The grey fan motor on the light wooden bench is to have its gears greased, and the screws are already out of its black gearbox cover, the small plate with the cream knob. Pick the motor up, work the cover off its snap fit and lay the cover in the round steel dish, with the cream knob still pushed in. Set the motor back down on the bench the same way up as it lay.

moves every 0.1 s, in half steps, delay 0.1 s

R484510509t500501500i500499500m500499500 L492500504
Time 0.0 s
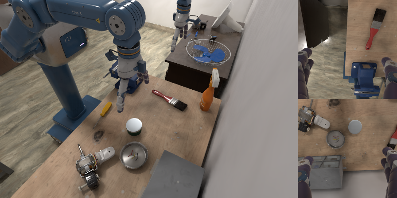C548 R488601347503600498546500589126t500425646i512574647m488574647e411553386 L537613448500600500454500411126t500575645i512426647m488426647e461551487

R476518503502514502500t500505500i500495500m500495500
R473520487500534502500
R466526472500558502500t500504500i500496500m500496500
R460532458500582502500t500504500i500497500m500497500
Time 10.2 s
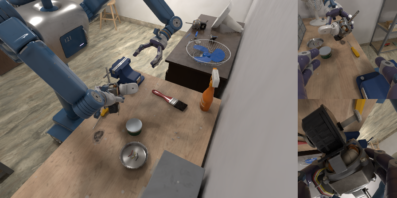C548 R462637382512559580405484526064t500459645i512538647m488542647e394551367 L495623425439538431428510569106t500562645i512439647m488439647e466553496

R554450579550526499500 L485482489436500473500
R556450567550528499500 L489482491438496469500
R557450557550528497500 L492482494440490467500
R553454545546528495500 L496484496448488469500
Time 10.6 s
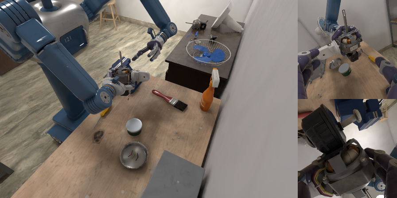C548 R475627398528528592411472535064t500459645i512538647m488542647e401553373 L493619422445515418435554554106t500562645i512439647m488439647e467554498

R546460534540526496500 L498486498458486472500
R535470522532520498500 L498490500471488480500
R525478513522514497500 L498492502483492487500
R510486505512508497500
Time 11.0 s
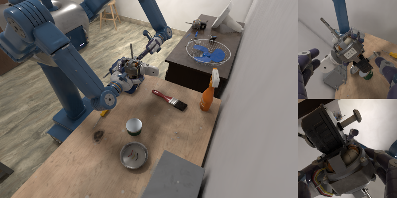C548 R485620404542503591416463540064t500459645i512538647m488542647e408556377 L494617421454501411443576530106t500562645i512439647m488439647e468554500

L496496502498500498500
R494494502500502500500
hold
hold
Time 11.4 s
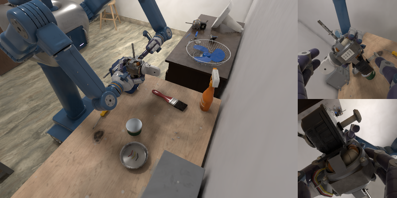C548 R486619404545500589417462541064t500459645i512538647m488542647e409557378 L494616420454500411444578529106t500562645i512439647m488439647e468555500

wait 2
L492496504
L490494507
R492494502
hold
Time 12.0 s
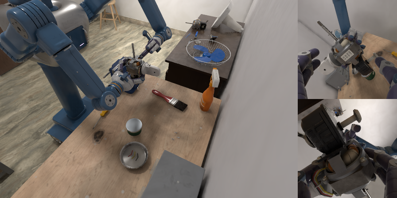C548 R486619404545500589417462541064t500459645i512538647m488542647e409556378 L493616421454500411444578529106t500562645i512439647m488439647e468554500

hold
hold
L487496483502500500500
R496494502 L476494463
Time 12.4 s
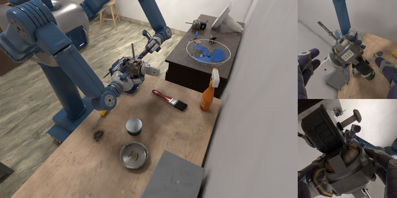C548 R486619404545500589417462541064t500459645i512538647m488542647e409556378 L493616421454500411444578529106t500562645i512439647m488439647e468554500

L467494450502502500500
L465496444502502502500
L467498450
L472498459
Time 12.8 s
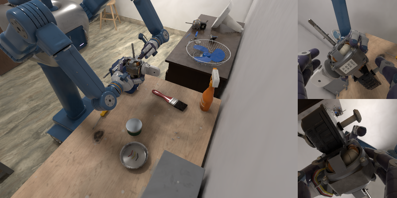C548 R486619404545500589417462541064t500459645i512538647m488542647e409556378 L487616409453501412444577531106t500562645i512439647m488439647e463553489

L476498469
L481496479
R494494502 L487496489
hold
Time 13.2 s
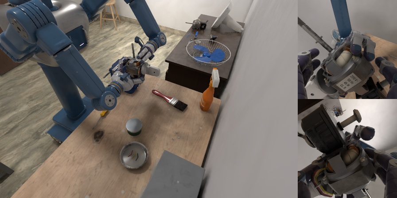C548 R486619404545500589417462541064t500459645i512538647m488542647e409556378 L484616402453501412444577531106t500562645i512439647m488439647e459553481

hold
hold
Lt500493500i500504500m500504500
hold
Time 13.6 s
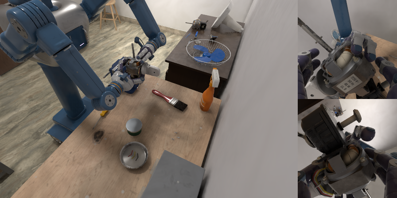C548 R486619404545500589417462541064t500459645i512538647m488542647e409556378 L484616402453501412444577531106t500562645i512439647m488439647e459553481

Li500504500m500504500
Li500505500m500505500
hold
Lt500503500i500505500m500505500
Lt500504500i500505500m500505500
Li500505500m500505500
Li500505500m500505500
